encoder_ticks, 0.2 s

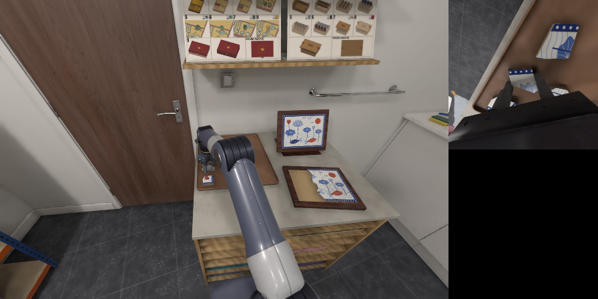R joints -16 65 42 0 73 -37, 668 170 844, 0 0 -100, 80 -60 0, 47. Torso joints 455. Base. Camera 27 146 1492, 77 -7 -63, -10 -100 0
1870,2784,2524,2048,2883,1625,47,455,0,0,2048

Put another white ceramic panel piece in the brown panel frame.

1871,2782,2520,2048,2890,1624,37,455,0,0,2048
